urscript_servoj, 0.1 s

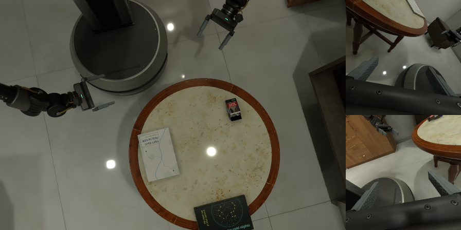R joints 37 27 -106 65 -7 38 -146, 331 -58 497, -16 91 -37, 98 11 -16, 110. L joints -24 51 -36 66 -2 48 -133, 222 430 487, 59 -66 -47, -53 -75 40, 110. Torso joints 628. Camera 604 156 1492, -10 3 -99, 24 97 1
servoj([0.6450, 0.4684, -1.8419, 1.1360, -0.1205, 0.6672, -2.5410]) # right
rq_move(0) # right
servoj([-0.4179, 0.8980, -0.6221, 1.1450, -0.0434, 0.8370, -2.3243]) # left
rq_move(0) # left
set_torso([0.628])

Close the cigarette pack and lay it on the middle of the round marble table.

servoj([0.6552, 0.4876, -1.8380, 1.1814, -0.1274, 0.6428, -2.5375]) # right
servoj([-0.4444, 0.9177, -0.6067, 1.1900, -0.0311, 0.8168, -2.3110]) # left
set_torso([0.605])
